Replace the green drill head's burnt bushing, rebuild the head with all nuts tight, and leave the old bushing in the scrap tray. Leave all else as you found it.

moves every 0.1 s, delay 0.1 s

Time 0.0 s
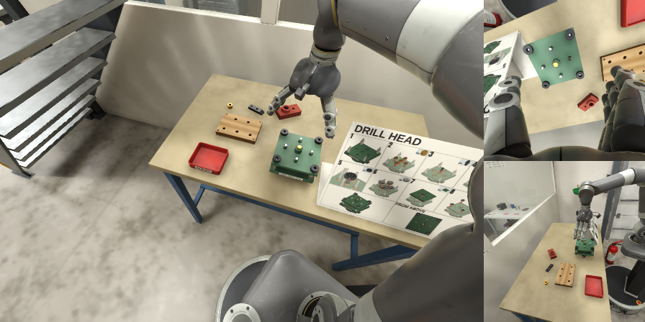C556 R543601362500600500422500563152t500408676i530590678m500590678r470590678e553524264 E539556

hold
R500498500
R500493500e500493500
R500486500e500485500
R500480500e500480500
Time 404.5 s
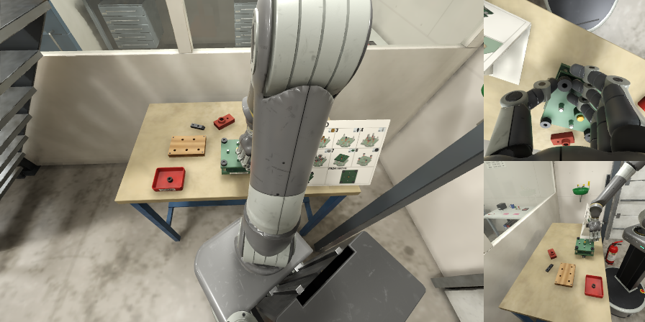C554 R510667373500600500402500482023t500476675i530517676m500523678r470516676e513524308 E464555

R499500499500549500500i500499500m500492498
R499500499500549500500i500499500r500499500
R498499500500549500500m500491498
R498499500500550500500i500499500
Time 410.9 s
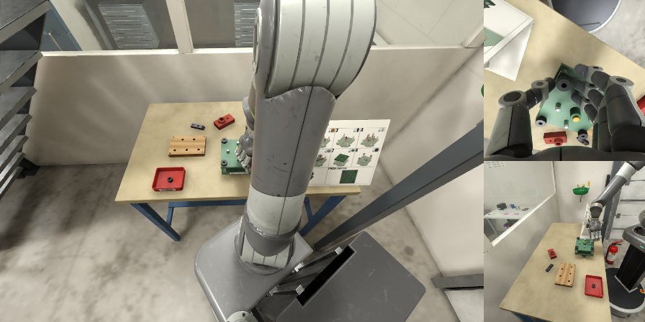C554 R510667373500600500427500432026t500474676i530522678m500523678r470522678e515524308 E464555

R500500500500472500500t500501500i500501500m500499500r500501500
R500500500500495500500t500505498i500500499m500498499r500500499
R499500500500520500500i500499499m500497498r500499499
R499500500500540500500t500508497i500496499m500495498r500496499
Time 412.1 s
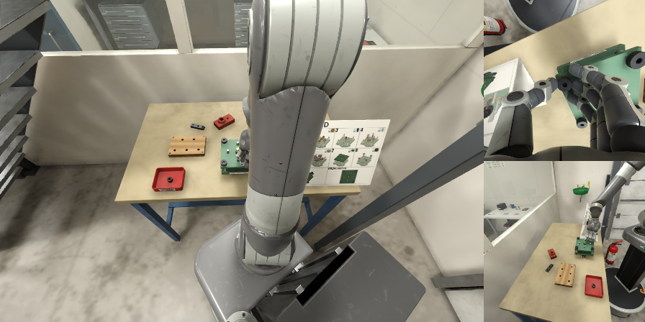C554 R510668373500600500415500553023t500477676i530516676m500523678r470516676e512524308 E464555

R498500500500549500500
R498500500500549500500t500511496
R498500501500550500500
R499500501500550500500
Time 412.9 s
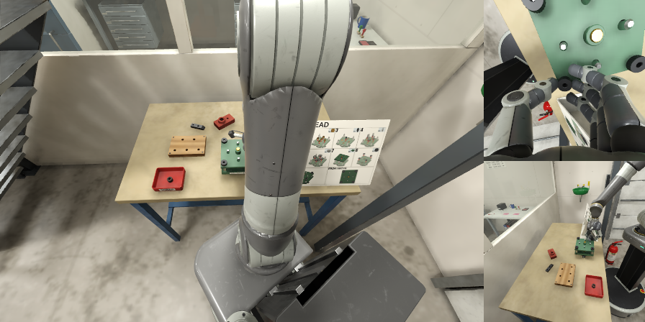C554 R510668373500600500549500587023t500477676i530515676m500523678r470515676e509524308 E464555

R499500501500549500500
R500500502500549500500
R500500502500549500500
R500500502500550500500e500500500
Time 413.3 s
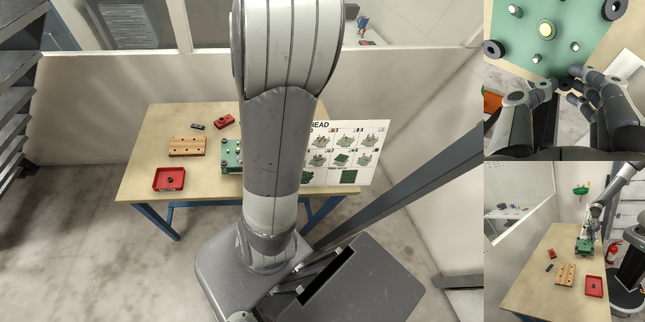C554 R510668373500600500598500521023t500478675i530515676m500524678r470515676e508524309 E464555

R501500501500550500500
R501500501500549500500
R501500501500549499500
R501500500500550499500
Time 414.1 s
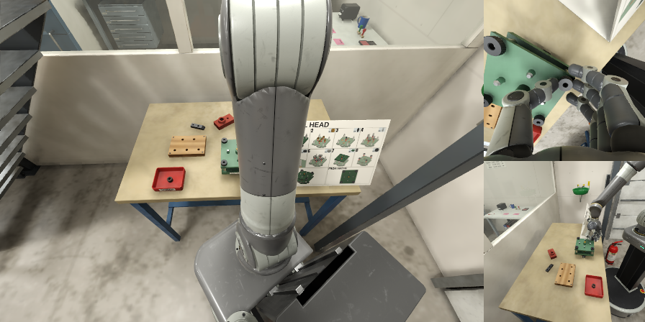C554 R510667373500600500534500406023t500478675i530515676m500524678r470515676e505524308 E464555

R501500499500543500500t500506498m500492498
R500500499499525499500t500501500m500498500
Rt500499500i500501500m500501500r500501500
Rt500498500i500503500m500503500r500503500
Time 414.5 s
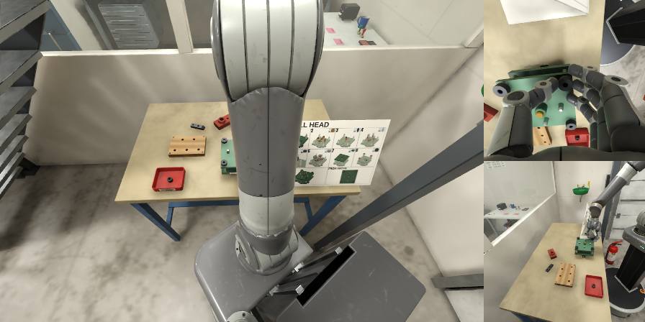C554 R510667373500600500484500401024t500477676i530515676m500525679r470515676e504524308 E464555

Rt500497499i500504500m500504499r500504500
Rt500497500i500504500m500504500r500504500
Rm500501500
R500500500500494500500t500498500m500499500
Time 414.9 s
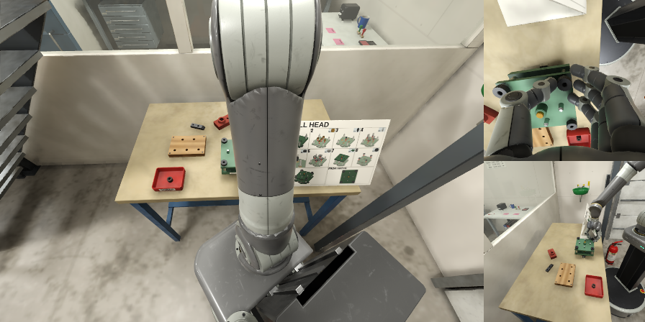C554 R510667373500600499484500401031t500474675i530519676m500528678r470519676e504524309 E464555

R500500500500474500500t500498500
R500500500500457500500t500498500
R500500500500451501500
R500500500500450501500
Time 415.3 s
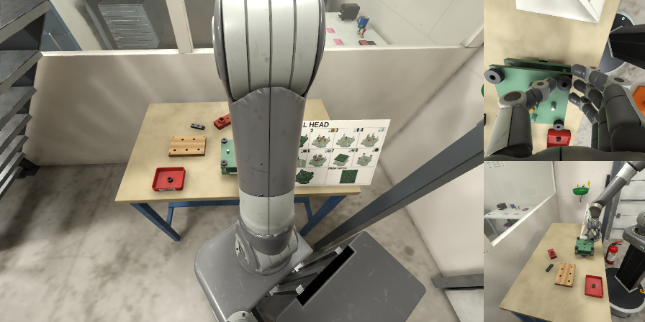C554 R510667373500600500539500408031t500472675i530520676m500527678r470520676e505524308 E464555

R500500500500450500500
R500500500500450500500t500501500i500503501r500503501
R500500500500449500500
R500500500500450500500
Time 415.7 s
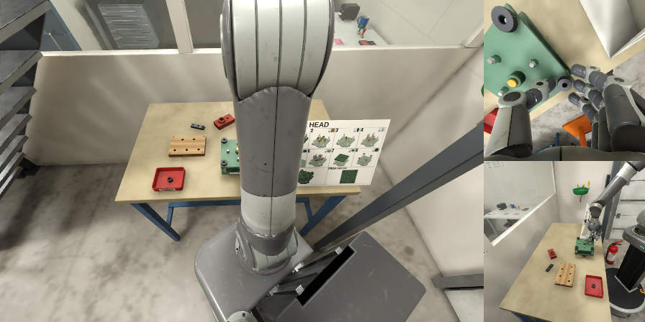C554 R510667373500600500588500453031t500472675i530521676m500527678r470521676e507524308 E464555

R500500500500450500500i500501500r500501500
R500500500500450500500
R500500500500450500500
R500500500500450500500
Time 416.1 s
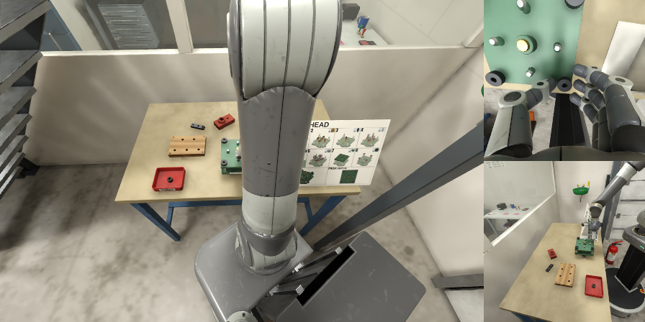C554 R510667373500600500593500537031t500473675i530522677m500527678r470522677e508524308 E464555

R500500500500450500500
R500500500500450500500
R500500500499450500500
R498500500499449501500
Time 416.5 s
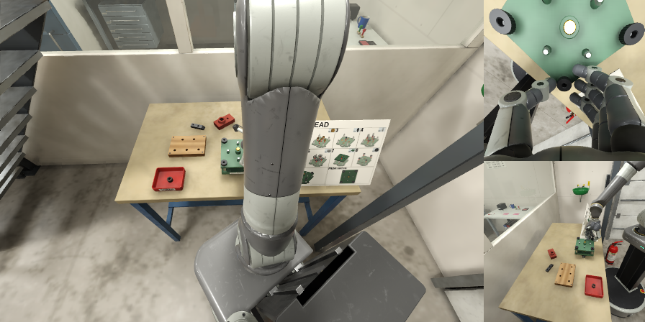C554 R510667373500600500550500587032t500473675i530522677m500529678r470522677e509524308 E464555

R499500500500449500500t500499501i500501501r500501501
R501500500500450500500t500499500m500499500
R501500500500450500500
R500500501500450500500i500502500r500502500
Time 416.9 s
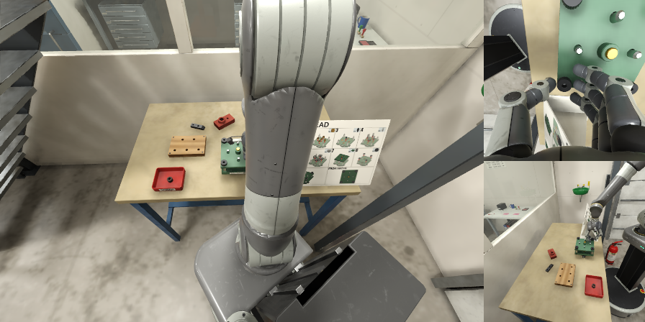C554 R510667373500600500465500594031t500472676i530523678m500526678r470524678e511524308 E464555

R500500500500450500500
R500500500500450500500r500501500
R500500500500450500500r500501500
R500500500499450500500t500504501i500497501m500495500r500496501
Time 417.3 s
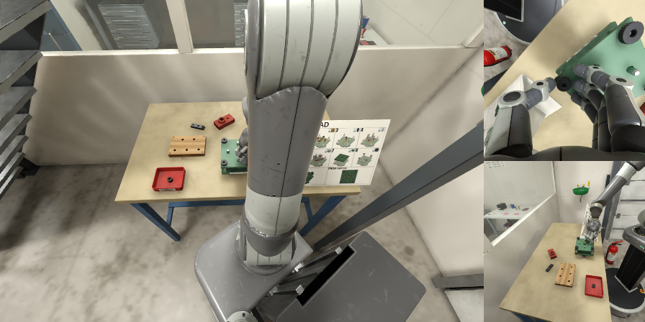C554 R510667373500600500414500551031t500472675i530525677m500526678r470525677e512523308 E464555

R500500500499450500500
R500500500500457500500t500504500i500496500m500495500
R500500500500476500500t500502499i500499500m500499500r500500499
R500500500500499500500t500513495i500494498m500493498r500495498
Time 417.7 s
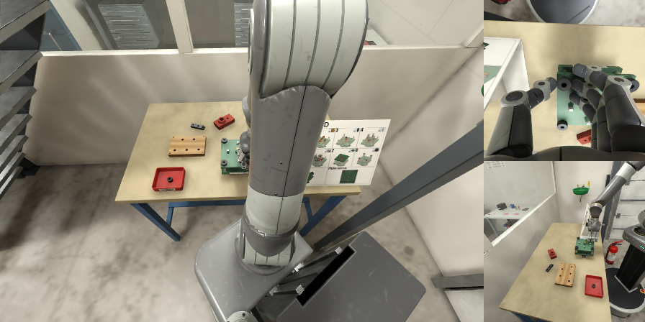C554 R510667373500600500401500485025t500474676i530522678m500523678r470521678e513524309 E464555

R500501500500524500500t500523490i500489496m500488495r500489496e502500500
R500500500500542500500t500526489i500488496m500486495r500488496
R499500500500549500500t500525489i500490497m500485495r500490497
R497500500500550500500t500521491i500496499m500483495r500495499
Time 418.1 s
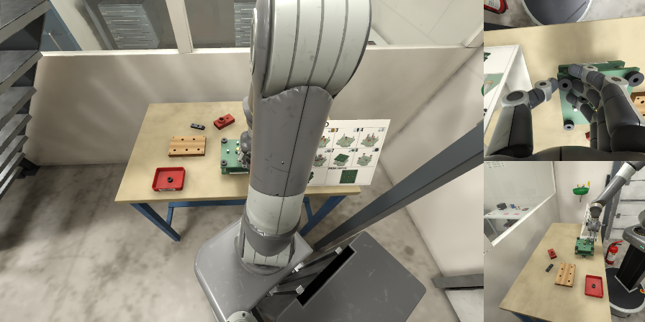C554 R510667373500600500407500536022t500479675i530511674m500524678r470510674e513524309 E464555

R497500500500549499500t500518493i500499500m500486496r500499500
R497500501500550499500t500515494i500503501m500488497r500503501
R498500501500550500500t500512496i500504502m500489498r500504502
R498500502500550500500t500510497i500505502m500490498r500505502
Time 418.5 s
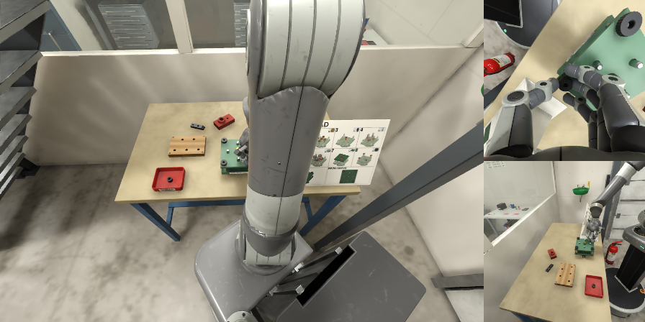C554 R510667373500600500449500586022t500478675i530510674m500524678r470510674e512523308 E464555

R498500502500550499500t500509497m500491498
R499500502500550499500t500508497i500503501r500503501
R499500501500549500500t500508497i500503501m500492498r500503501
R499500501500550500500
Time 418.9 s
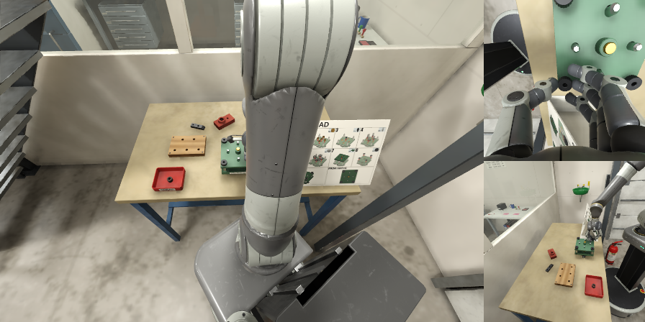C554 R510667373500600500530500595023t500477676i530515676m500523678r470514676e510523308 E464555

R499500501500550500500
R500500501500549500500
R500500501500549500500t500509497i500499500m500490497r500499500
R500500501500549500500
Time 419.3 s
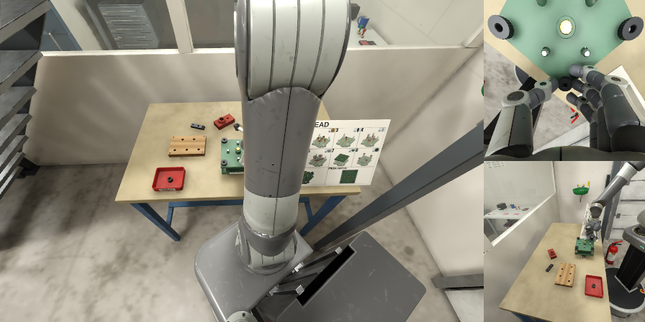C554 R510667373500600500588500548023t500477676i530516677m500524678r470515677e509523308 E464555

R500500501500549500500t500518493i500494498m500485495r500494498
R501500501500549500500t500531485i500487495m500477492r500487495
R501500500500546500500t500536481i500485494m500474490r500485494
R501500500500540500500t500534482m500473490
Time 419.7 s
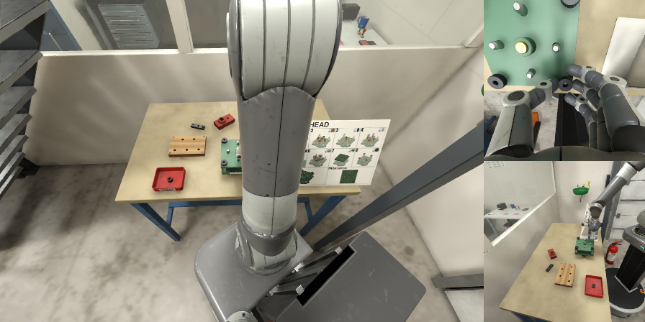C554 R510667373500600500597500477021t500481675i530505673m500525679r470505673e508524308 E464555

R502500499500534500500t500531484i500496498r500496498
R503500499500532500500t500526488i500501501m500475492r500501501
R503500498500533500500t500522490i500504502m500476492r500504502
R504500499500532500500t500518492i500506503m500478493r500506503
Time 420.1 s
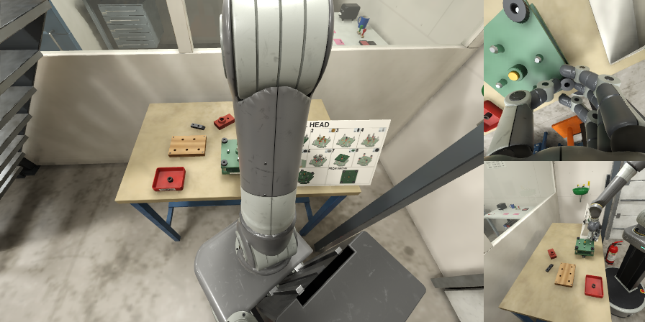C554 R509667373501600500578499438021t500482675i530502671m500527680r470501671e506524308 E464555

R504500498500532501500t500515494i500506503m500479493r500506503
R503500497500532501500t500513495i500505502m500477492r500505502
R504500497500533500500t500513495
R504500498500533500500t500513495r500502501
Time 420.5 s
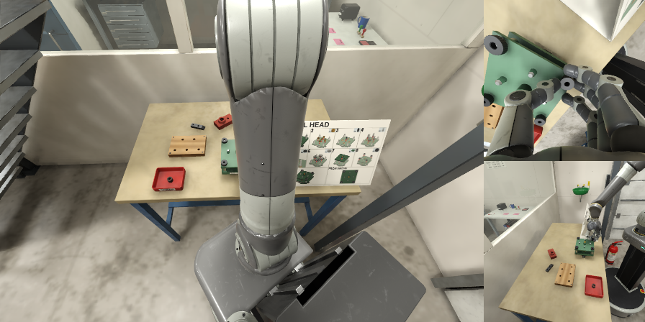C554 R509667374500600500540500408021t500481675i530508674m500526679r470507674e505524308 E464555

R504501498500532500500m500480493e501500500
R503501498499532500500i500501500e501500501
R503500497499527500500
R501500497500515500500
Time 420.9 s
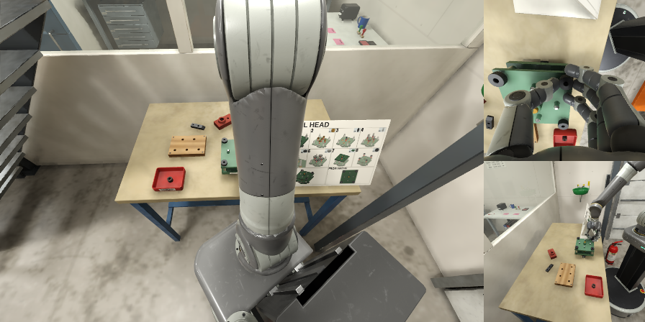C554 R510667374500600500493500400022t500480676i530509675m500525679r470509675e505524308 E464555

hold
hold
R501500500500500500500
hold
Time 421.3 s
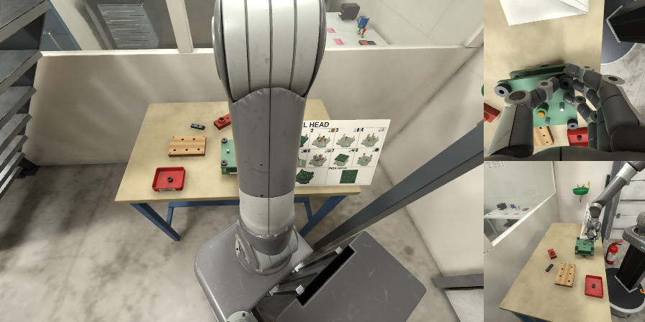C554 R510667374500600501485501401021t500480676i530510675m500525679r470509675e505524308 E464555

hold
hold
R500500500
hold
Rt500515494i500499500m500479493
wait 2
R501500498t500508497m500488497
R501500497499500500500t500501500i500501500m500499500
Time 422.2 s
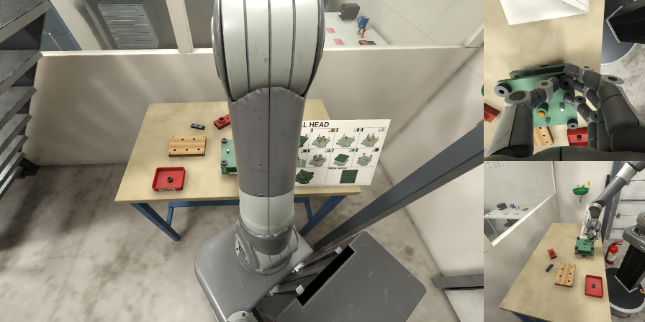C554 R510667374500600500485500401022t500479676i530509675m500524679r470509675e505524308 E464555

R501501497t500499500i500502500m500501500r500501500
Rt500498500i500504500m500503500r500503500
Rt500497499i500505500m500504499r500505500
Rt500494499i500510501m500506499r500512501
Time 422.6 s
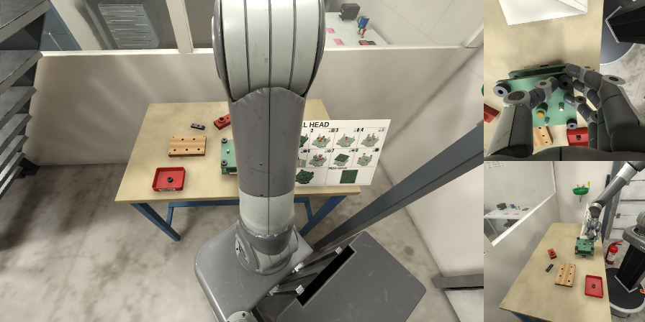C554 R510667373500600500485500401029t500476676i530513675m500528679r470512675e505524308 E464555

R501501499t500494499i500511502m500502499r500513502
Rt500494500i500510503m500498500r500511503
Ri500507502r500507502
Rm500497500
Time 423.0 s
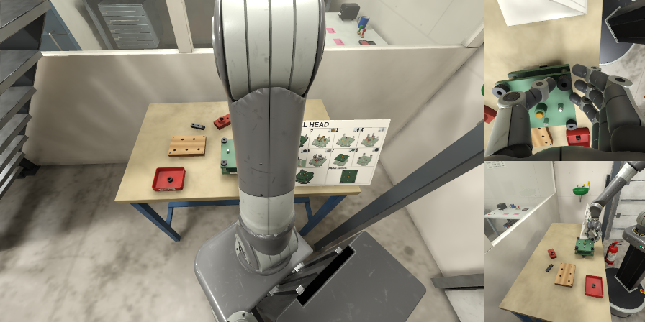C554 R510667373500600500485500401033t500471675i530524677m500527679r470524678e505524308 E464555

R500500500500488500500
R500500500500468500500i500502501
R500500500500454500500
R500500500500450500500
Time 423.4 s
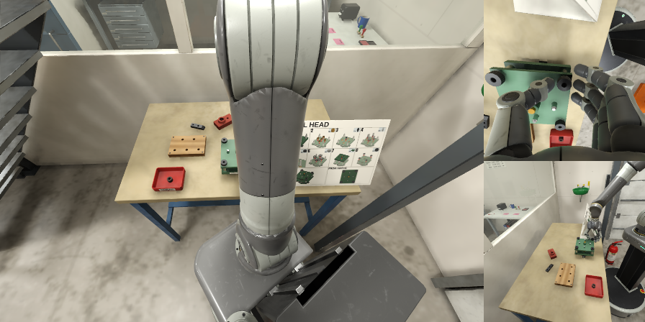C554 R510667373500600500536500407034t500470676i530526678m500527678r470525678e505524308 E464555

R500500500500449500500t500500501r500501500
R500500500500449500500
R500500500500450500500t500501501
R499500500500450500500
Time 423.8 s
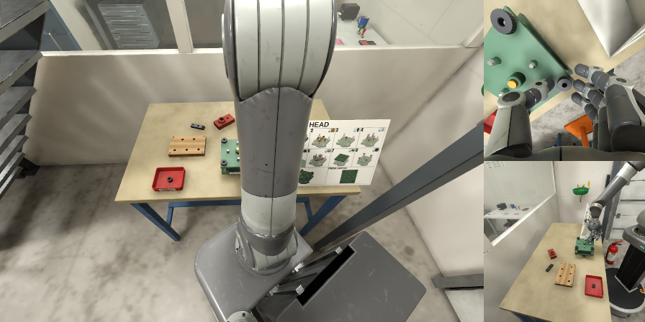C554 R510667373500600500587500450033t500470676i530526678m500527678r470526678e507524308 E464555

R499501500500450500500t500501500
R500501500499450500500t500501500
R501501499499449500500
R500501500500449500500t500501500
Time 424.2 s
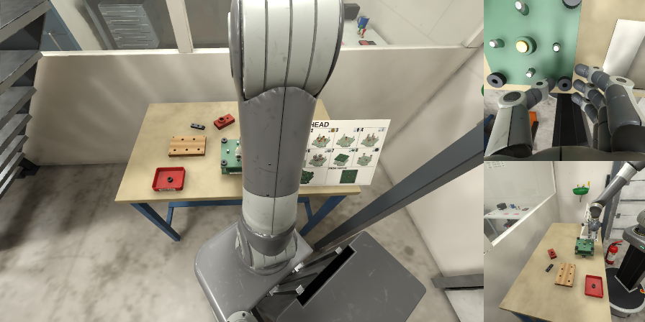C554 R510667373500600500597500525032t500471676i530526678m500527678r470526678e508524308 E464555

R500501500500450500500t500506500i500494500m500494500r500495500
R500501499500451500500
R500501500500462500500t500506500m500494500
R500501500500481500500t500505498i500498499m500497499
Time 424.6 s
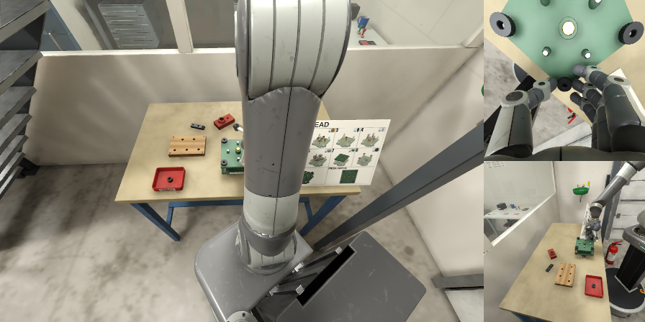C554 R510667373500600500555500583025t500475677i530521678m500523679r470522678e510523308 E464555

R500501500500505500500t500514494i500494497m500492497r500495498
R500501500500529500500t500520492i500491497m500489496r500492497
R500500500500545500500t500518492
R501500501500550500500t500518492i500495498m500487496r500494498
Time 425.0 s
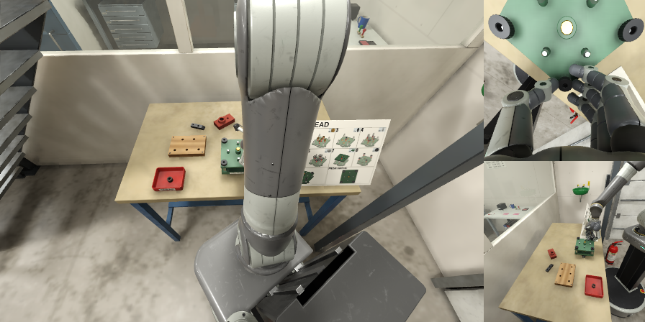C554 R510667373500600500587500550022t500479675i530513675m500525678r470515675e509523308 E464555

R501500502500551500500t500520491i500496498m500484494r500496498
R501499503500550500500t500530484i500491496m500476491r500491496
R502499503500550500500t500532483i500491496m500475490r500491496
R502499504500545500500t500533483i500491497m500473490r500491497
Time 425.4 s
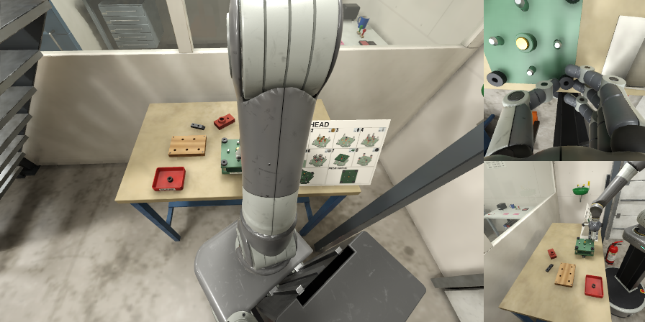C554 R509667372500600499598500478019t500482673i530505672m500525678r470506672e508524308 E464555

R504499506501537500500t500533482m500474491
R506499505501534500500t500531483
R507499505501533500500t500529484i500499500m500474491r500500501
R509499505501534500500t500525486i500502501m500475491r500502501
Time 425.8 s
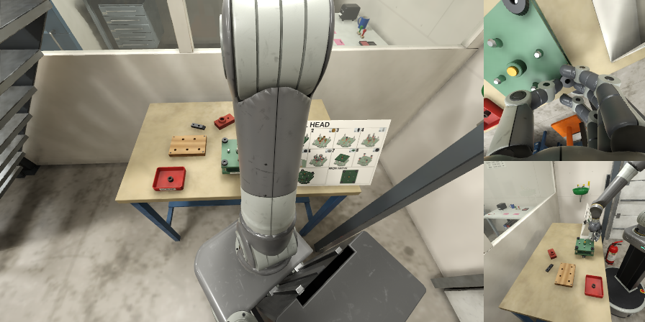C554 R509668372500600499575499434017t500486673i530499670m500525679r470503671e507524308 E464555

R510499504501534500500t500522489i500505503m500477492r500504502
R510499502501533500500t500519491i500507504m500479493r500504502
R510499501500533500500t500517492i500508504m500480493r500505502
R510500500500534500500t500516493i500509504m500481494
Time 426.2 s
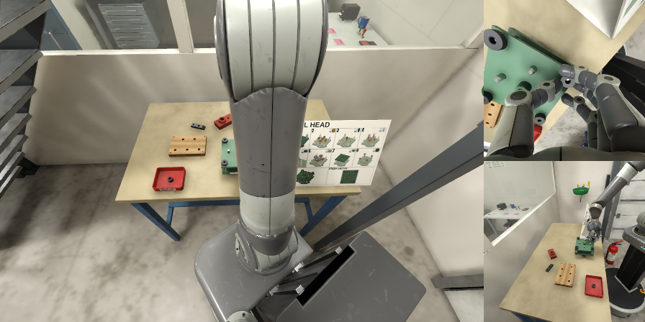C554 R509667373500600500541500409019t500484673i530502671m500526680r470507673e506524308 E464555

R508501498500534500500t500516493m500481494e502500500
R506500497500533500500t500517492r500502501
R507501496499532500500i500501500
R506501496499523500500t500518491m500481493
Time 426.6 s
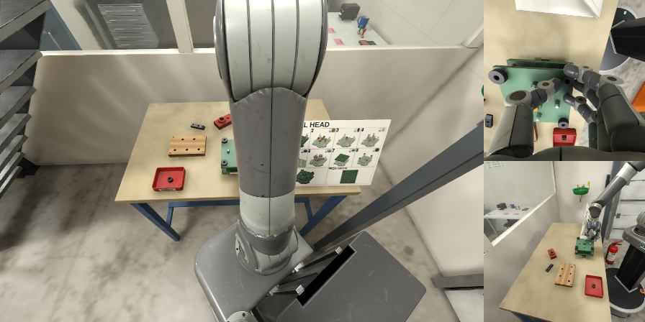C554 R509667374500600500494500400020t500483674i530508674m500526680r470509674e505524308 E464555

Rt500519491i500499500r500499500
Rt500520491m500480493
Rt500521490r500498499
R501500499500500500500i500499499
hold
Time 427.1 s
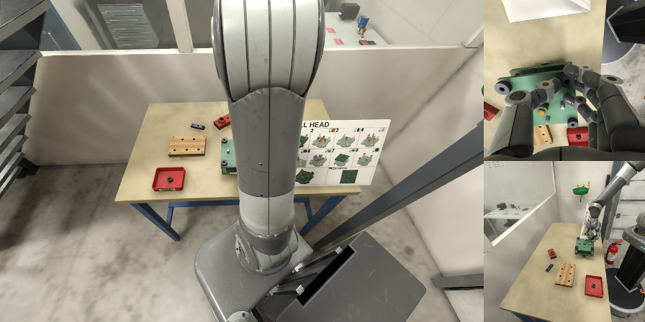C554 R509667374500600501487500401019t500484674i530507674m500526680r470508674e505524308 E464555

Rt500521490i500497499m500478493r500498500
Rm500477493
R500500500500500500500i500498500
Rt500521490m500476492r500499500
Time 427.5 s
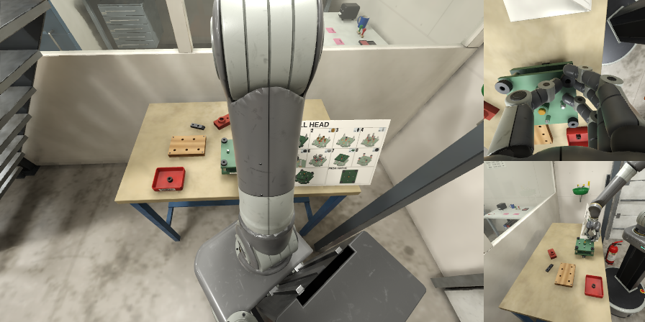C554 R509667375500600501487501401019t500485673i530505673m500527680r470506673e504524308 E464555

hold
Ri500498500m500474491r500499500
hold
R500500500500500500500
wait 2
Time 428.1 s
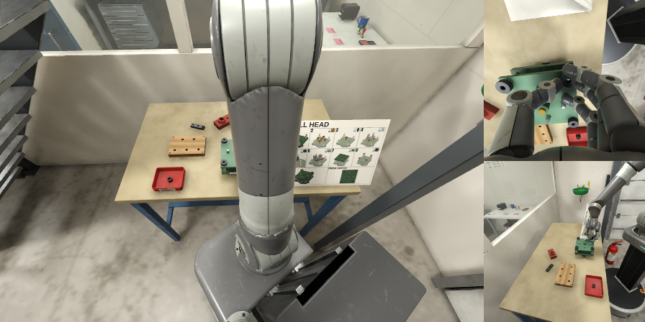C554 R508667375500600500487500401018t500486673i530505674m500527680r470505673e504524309 E464555

hold
R503501496500502500500t500513495m500482495
R505502493500503500500t500503499i500499500m500496499
R505502492t500499500i500502500m500501500r500501500
Rt500499499i500504500m500503500r500503500
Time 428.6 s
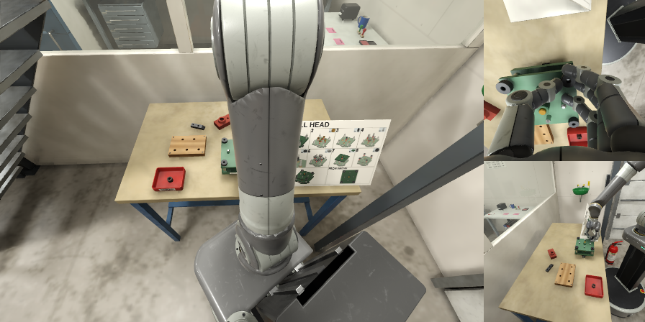C554 R509667374500600501485501401020t500484674i530504674m500527680r470505673e505524307 E464555

Rt500499499i500505501m500505500r500504501
R504503496t500498499i500509501m500506499r500509501
R502502497t500494500i500515503m500502499r500514503
R500501498499500500500t500493500i500515503m500497498r500514503
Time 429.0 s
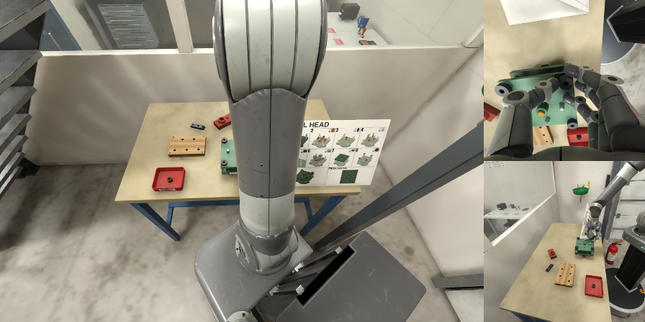C554 R510667373500600501485501401031t500477675i530511674m500532680r470511674e505524308 E464555

Rt500492501i500511503m500495499r500511503
Rt500493501i500506502m500495499r500507502
R500499500t500499501i500503501
R500494500
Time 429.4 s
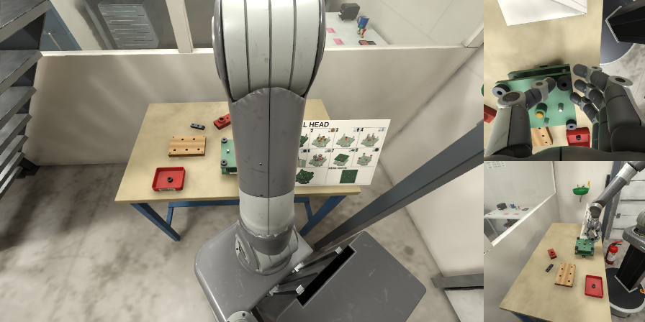C554 R510667373500600500485500401034t500470675i530524678m500527678r470524678e505524308 E464555

R501487500500499500500t500498500i500506500m500503499r500506500
R504479500501493499500t500497500m500504500
R509473500502485499500
R516470501503474500500
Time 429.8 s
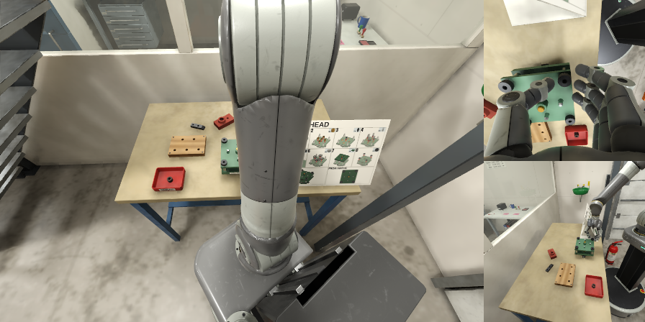C554 R512659373500600502497502400039t500468676i530530678m500530678r470530678e509522300 E464555

R521470502504465501500
R523473502504463502500
R522476502504465502500
R520478502504466502500
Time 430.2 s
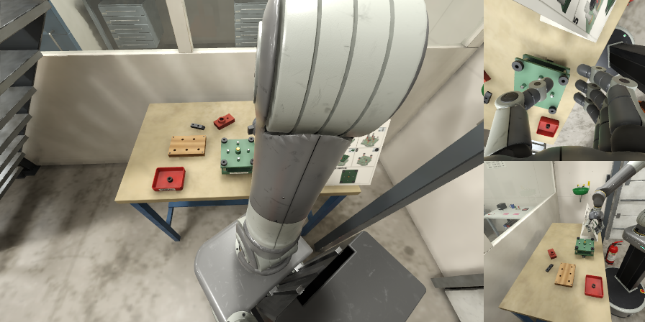C554 R520647374496600507543508410040t500467676i530530678m500530678r470531678e516521289 E464555

R520479501503467502500
R520480502503467502500
R519480503502468503500
R519480503502469504500
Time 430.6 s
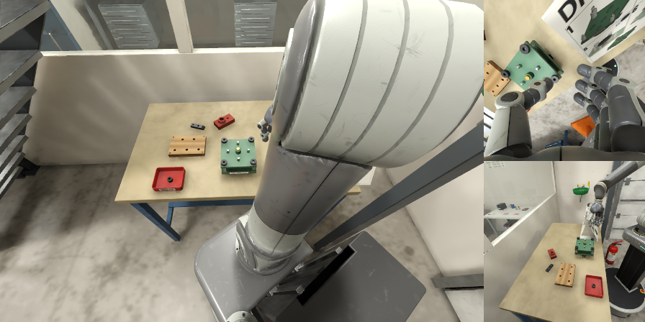C554 R529638375488599508581514443040t500467676i530530678m500530678r470531678e518521286 E464555

R519481502501469504500
R519481502501470503500
R518482504501470504500
R517485505500470504500
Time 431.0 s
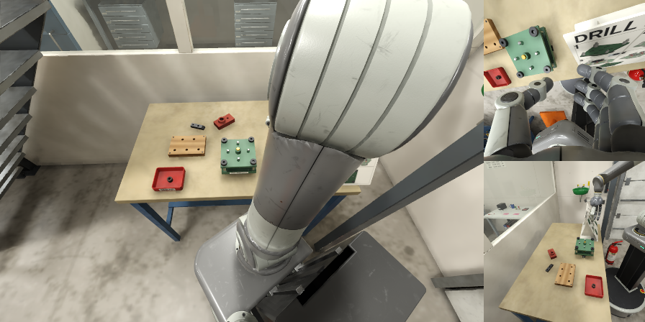C554 R537629376480598503597520485040t500467676i530530678m500530678r470531678e517521291 E464555

R517486506499471504500
R517487508499471504500
R518491512499470504500
R518495516498469503500
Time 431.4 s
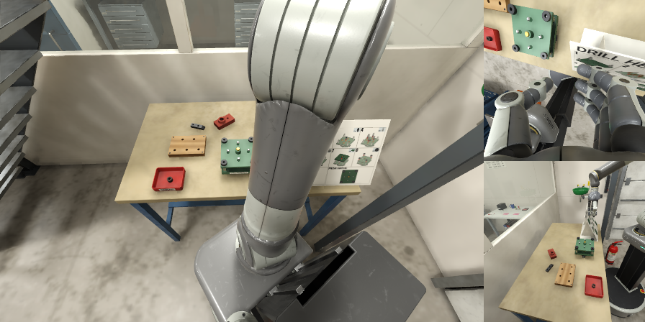C554 R546622379474596491590527534040t500467676i530530678m500531678r470531678e513523307 E464555

R518497518497468503500
R520499521497465504500
R521501525496462504500
R523502529495459503500
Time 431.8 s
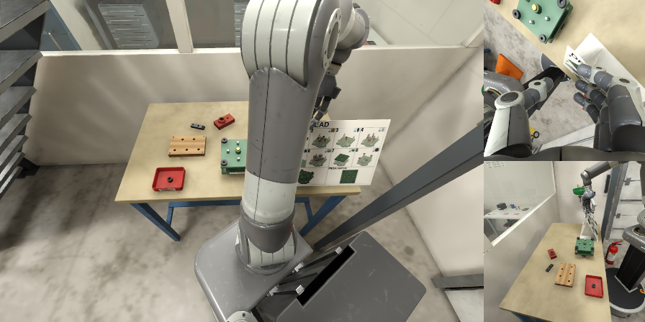C554 R554621388479594474559534573040t500467676i530530678m500531678r470531678e514531329 E464555

R524501532495456502500e508528545
R523501529495457502500e506526538
R518501523495464501500
R513501516497476500500
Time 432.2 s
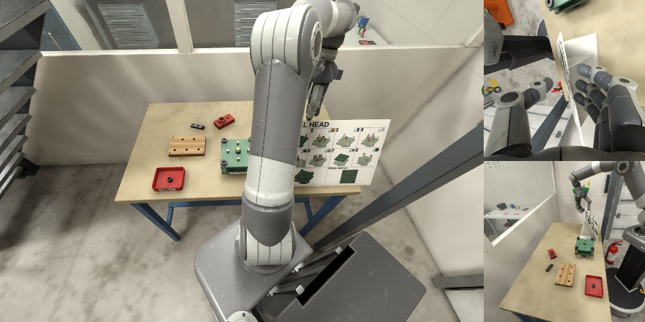C554 R564622399495591460510541591040t500467676i530530678m500531678r470531678e517542345 E464555

R506500507499489499500
hold
hold
hold
